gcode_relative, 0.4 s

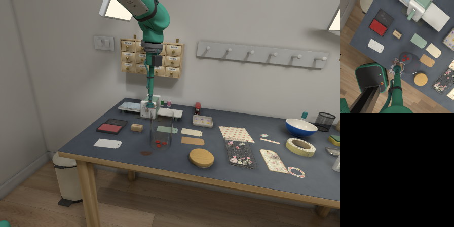R 398 -540 200, 0 1 -100, 0 -100 -1, 0. Camera -168 -208 468, 72 -56 -41, -58 -81 8

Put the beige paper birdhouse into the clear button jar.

G91 G1 X-8.2 Y-47.8 Z-11.3
